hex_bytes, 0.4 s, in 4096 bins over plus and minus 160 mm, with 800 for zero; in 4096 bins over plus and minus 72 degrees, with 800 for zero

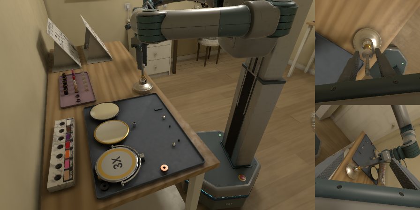R -11 307 1260, 20 33 -92, -57 -72 -39, 128. L -83 464 1025, 0 100 0, 43 0 90, 44. Base. Camera 614, 0 58 81, 100 0 0

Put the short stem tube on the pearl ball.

80080080080080080000056D7127BA8018007F9A8C800800800
